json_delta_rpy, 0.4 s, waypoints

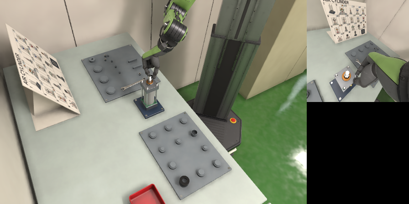R 398 -346 161, 30 15 -94, -30 -92 -24, 2, tips 15 35 125, 16 59 125, 7 45 62, -11 43 56. Base. Camera 1123 -170 881, -62 -14 -77, -26 97 3

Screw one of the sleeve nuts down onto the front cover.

{"arm": {"position": {"x": 0.4, "y": 0.8, "z": -0.2}, "grip": 0.11, "thumb": {"thumb_x": 0.0, "thumb_y": -5.1, "thumb_z": -0.1}, "index": {"index_x": -0.6, "index_y": 6.3, "index_z": -0.1}, "middle": {"middle_x": 0.0, "middle_y": -1.0, "middle_z": 4.5}, "ring": {"ring_x": 0.5, "ring_y": -2.5, "ring_z": 5.0}}}
